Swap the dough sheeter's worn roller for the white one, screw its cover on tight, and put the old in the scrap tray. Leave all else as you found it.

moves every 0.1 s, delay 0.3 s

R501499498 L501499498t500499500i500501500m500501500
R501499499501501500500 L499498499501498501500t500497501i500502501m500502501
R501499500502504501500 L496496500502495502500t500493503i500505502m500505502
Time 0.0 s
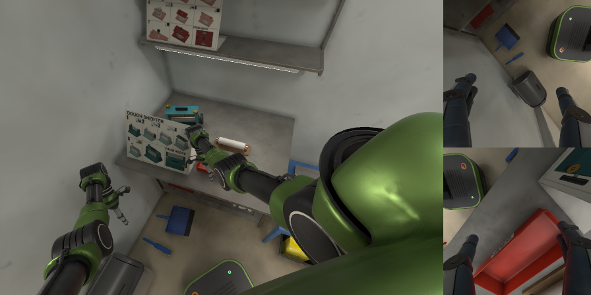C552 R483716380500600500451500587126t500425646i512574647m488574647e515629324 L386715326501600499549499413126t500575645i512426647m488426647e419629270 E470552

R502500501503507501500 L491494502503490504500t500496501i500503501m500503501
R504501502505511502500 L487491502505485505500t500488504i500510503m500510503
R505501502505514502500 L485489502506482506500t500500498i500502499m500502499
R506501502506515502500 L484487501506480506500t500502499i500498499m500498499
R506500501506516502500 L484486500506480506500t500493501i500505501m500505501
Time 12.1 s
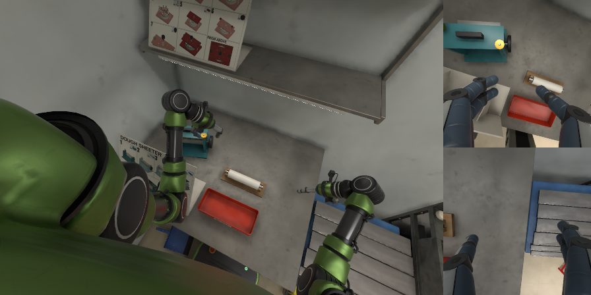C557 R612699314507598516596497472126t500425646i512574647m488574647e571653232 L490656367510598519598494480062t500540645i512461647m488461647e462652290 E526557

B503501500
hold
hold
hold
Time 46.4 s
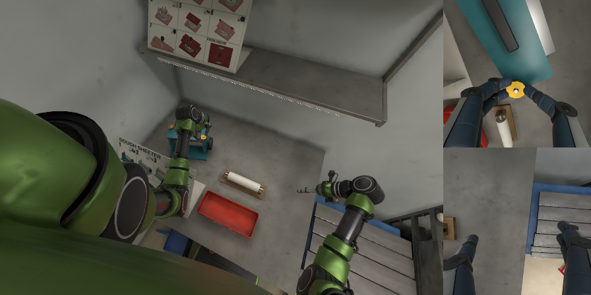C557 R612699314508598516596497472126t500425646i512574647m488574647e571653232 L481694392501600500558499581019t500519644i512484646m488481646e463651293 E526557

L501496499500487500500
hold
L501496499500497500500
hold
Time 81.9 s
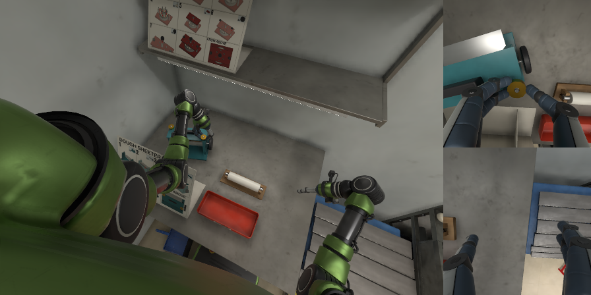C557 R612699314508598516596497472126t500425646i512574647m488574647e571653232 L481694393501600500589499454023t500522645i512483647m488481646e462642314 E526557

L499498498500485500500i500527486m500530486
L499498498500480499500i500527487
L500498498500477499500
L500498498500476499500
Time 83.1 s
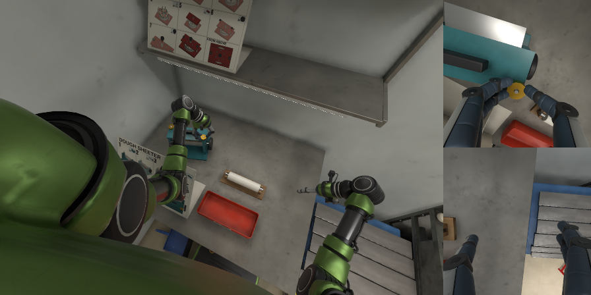C558 R612699314508598516596497472126t500425646i512574647m488574647e571653232 L481694392501600500599499513019t500519644i512485646m488481646e461647303 E526557

L501497497500476500500
L502497498500476499500
L502497498500476499500
L502497498501476500500
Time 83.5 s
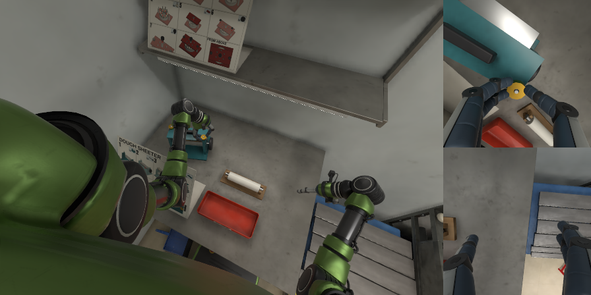C558 R612699314508598516596497472126t500425646i512574647m488574647e571653232 L481694392500600501592499540019t500519644i512485646m488481646e462649299 E526557

L502496498501476500500
L502496498501476500500
L502496498501476500500
L502496498501476500500
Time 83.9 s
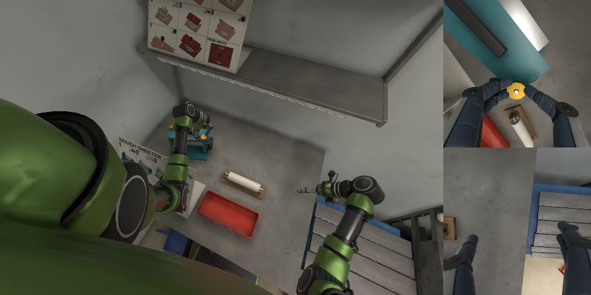C558 R612699314508598516596497472126t500425646i512574647m488574647e572653232 L481694392500600500577500564019t500519644i512485646m488481646e463650295 E526557

L503496498501475499500
L503496498501476499500
L503496499501479499500
L503496499501483500500
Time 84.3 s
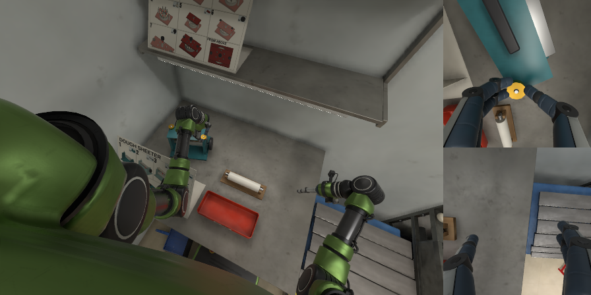C558 R612699314508598516596497472126t500425646i512574647m488574647e571653232 L481694392500600500560500580019t500519644i512485646m488481646e463651293 E526557

L503496499501489500500
hold
hold
hold
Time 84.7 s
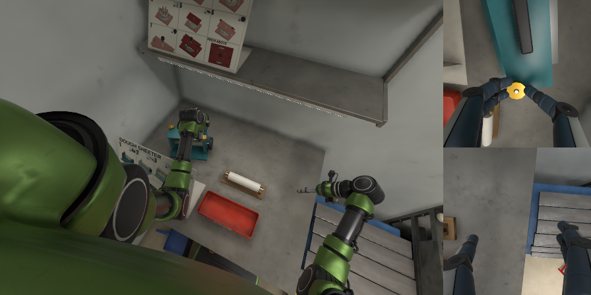C557 R612699314508598516596497472126t500425646i512574647m488574647e572653232 L481694392500600501536500593019t500519644i512485646m488481646e464651291 E526557

Lt500475489i500520491m500524490
Lt500491497i500507497m500508497
Lt500501500i500499500m500499500
Lt500502500i500498500m500498500
Lt500503500i500498500m500498500
Lt500504500i500497500m500497500
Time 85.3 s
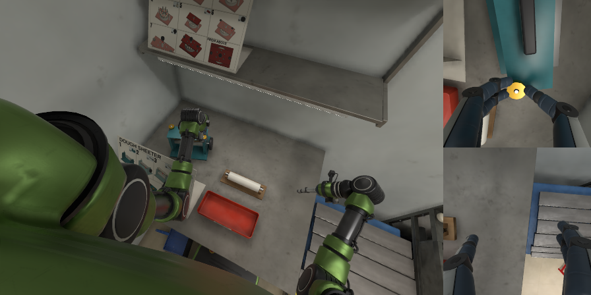C557 R612699314508598516596497472126t500425646i512574647m488574647e572653232 L481694392500600501533499594020t500520644i512484646m488481646e464651291 E526557

Lt500509501i500489500m500492500
Lt500507501i500489499m500493500
Lt500504501
Li500498500
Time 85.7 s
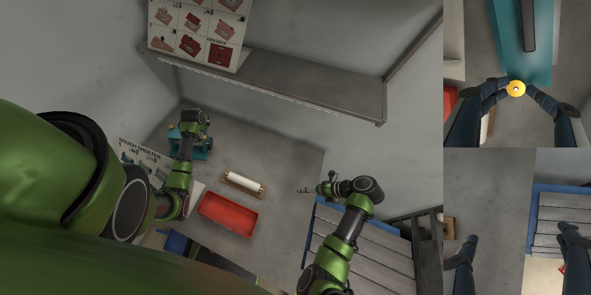C557 R612699314508598516596497472126t500425646i512574647m488574647e571653233 L481693392500600501533499594029t500524644i512479647m488477647e464651291 E526557

L499499499500501500500
L500499499500507500500
L500500498500516500500
L500500498500526500500
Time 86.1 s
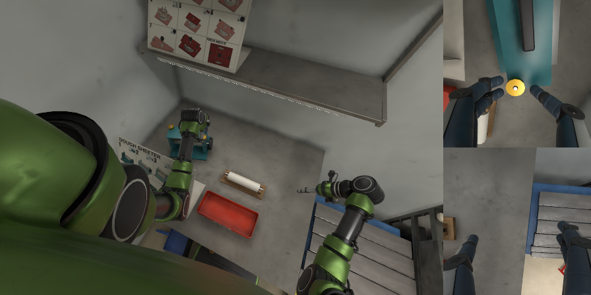C557 R612699314508598516596497472126t500425646i512574647m488574647e571653232 L482693392500600501533499594042t500530645i512470646m488471647e464651291 E526557

L499500499500534500500
L499500499500539500500
L500499499500541499500
L500499499500541499500
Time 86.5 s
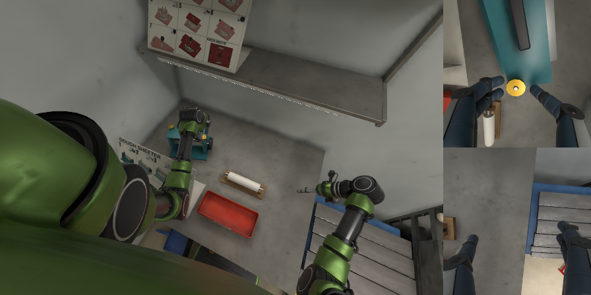C557 R612699314507598516596497472126t500425646i512574647m488574647e571653233 L481693392500600501551499586042t500530645i512471647m488471647e463651293 E526557

L500499500500541500500
L499499500500541500500
L499499500500541500500
L499499499500541499500
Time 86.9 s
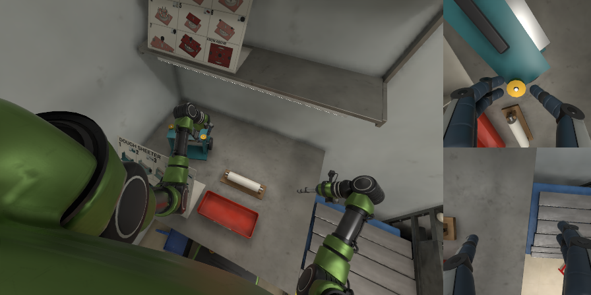C557 R612699314508598516596497472126t500425646i512574647m488574647e571653232 L481693392501600501585499553042t500530645i512471647m488471647e462649298 E526557

L500499499500541500500
L500498499500540500500
L500499499499539500500
L500499498499534500500
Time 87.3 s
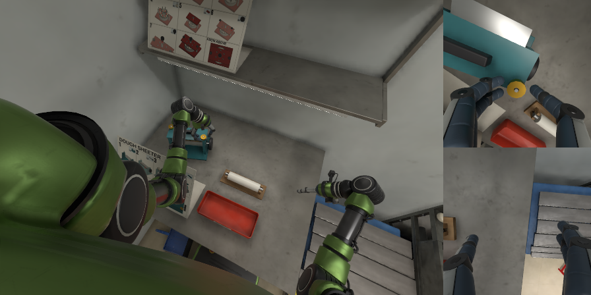C557 R612699314508598516596497472126t500425646i512574647m488574647e571653232 L481693393501600501600499507042t500530645i512471647m488471647e461646306 E526557

L500500498499527500500
L501500498500516500500
hold
L500499499500502500500
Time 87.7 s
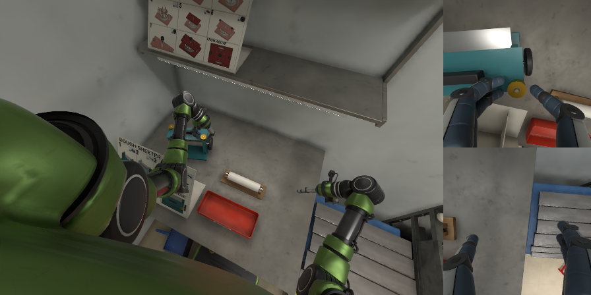C557 R612699314508598516596497472126t500425646i512574647m488574647e571653232 L481693393501600500593499464042t500530645i512471647m488471647e462642313 E526557

hold
hold
L500499499
Lt500495500i500505500m500505500
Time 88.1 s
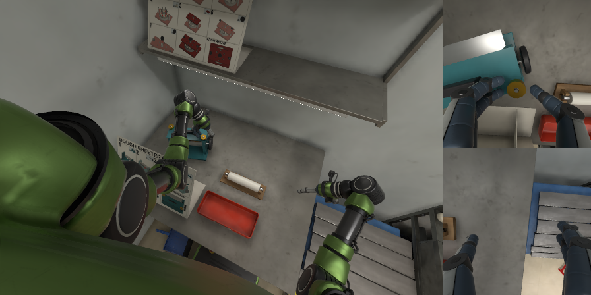C557 R612699314508598516596497472126t500425646i512574647m488574647e571653232 L481694393501600500589499454042t500530645i512471647m488471647e462642314 E526557

hold
Lt500495500i500505500m500505500
Lt500495500i500505500m500505500
Lt500495500i500505500m500505500
Lt500495500i500505500m500505500
